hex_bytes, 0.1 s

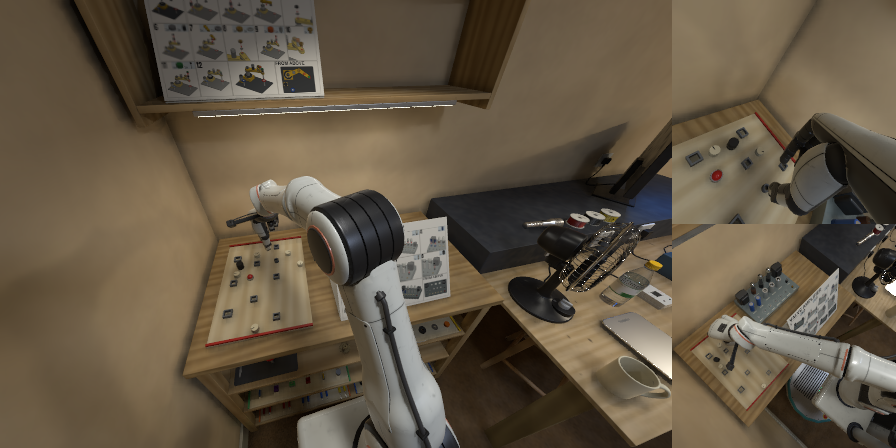R -275 580 648, 1 100 1, -53 0 85, 21, tips 21 37 177, 22 96 178, 9 62 105, -14 57 93, -30 55 84. Base. Camera 1545, 0 61 79, 100 0 0

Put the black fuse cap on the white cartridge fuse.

8CA8638218057F4734D8E800800800800800800800800800800800800800800800800800800
